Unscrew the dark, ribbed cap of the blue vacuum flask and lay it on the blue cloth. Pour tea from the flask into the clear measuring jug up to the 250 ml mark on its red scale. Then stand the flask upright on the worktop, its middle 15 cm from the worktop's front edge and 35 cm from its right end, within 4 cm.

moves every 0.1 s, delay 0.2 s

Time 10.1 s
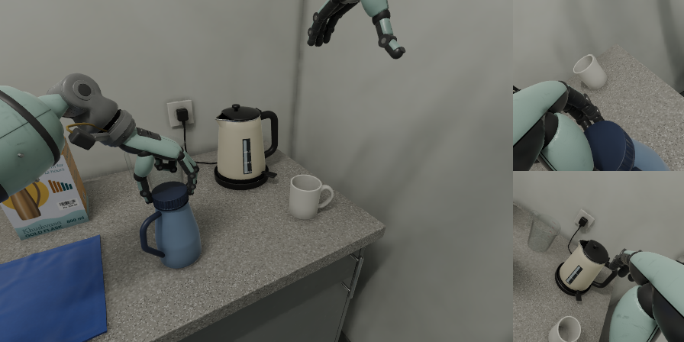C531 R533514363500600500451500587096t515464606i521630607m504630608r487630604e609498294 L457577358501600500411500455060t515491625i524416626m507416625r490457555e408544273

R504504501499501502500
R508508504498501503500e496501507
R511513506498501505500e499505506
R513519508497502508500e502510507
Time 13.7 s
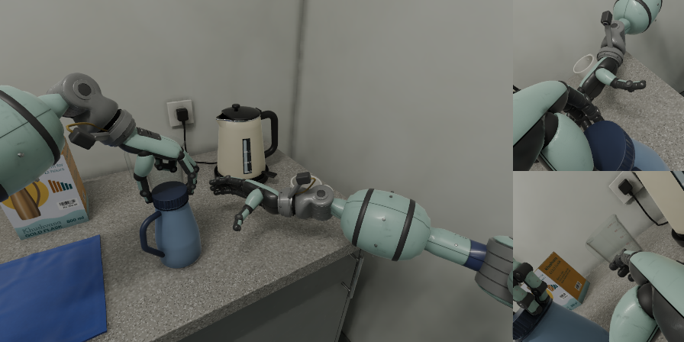C531 R477591368410518460459500591096t515464606i521630607m504630608r487631604e597583314 L457576358500600500411500454060t515491624i524416626m507416625r490457555e408544273

R476517489t500502502i500498502m500498502r500498502
R475517488i500498501m500499500
R475515488t500501500i500501500r500497503 Lt503467494i498517498
R476511488t500503503i500498503m500497503
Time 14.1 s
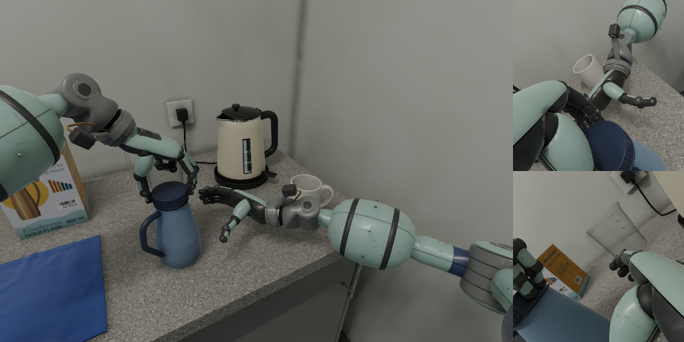C531 R468598364410517460459500591096t515464607i521629608m504629609r487630605e591588315 L457576358500600500411500454060t515491624i524416626m507416625r490457555e408544273

R476507488t500506505i500494505m500494506r500495504
R479504488t500509508i500490508m500491509r500492506
R483501490t500510507i500489508m500489508r500490508
R487499492t500508505i500494504m500494503r500493505
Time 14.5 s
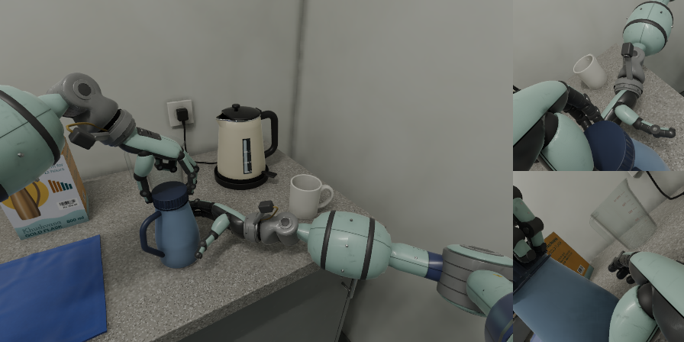C531 R457603360410517459459500591096t515469611i521624612m504625613r487625609e584589319 L457576358500600500411500454060t515491624i524416626m507416625r490457555e408544273

R492498494t500506503i500495503m500495503r500496503
Rt500503502i500499500m500499500r500496503
R499498497t500497498i500497501m500499500r500495503
Rt500495497m500499500
